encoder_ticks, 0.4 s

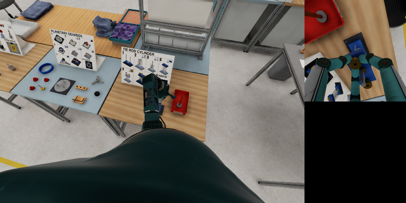R joints -15 25 74 -38 -86 -110, 546 56 963, 0 0 -100, -55 84 0, 19, tips 0 -18 152, 15 9 152, -16 9 151. Torso joints 842. Base. Camera 95 15 1720, 48 11 -87, 21 -98 0
1876,2338,2894,1617,1069,793,19,0,-18,152,15,9,152,-16,9,151,842,0,0,2048

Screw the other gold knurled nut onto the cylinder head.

1877,2336,2886,1616,1077,798,4,0,-4,145,-2,-2,142,1,-2,141,842,0,0,2048
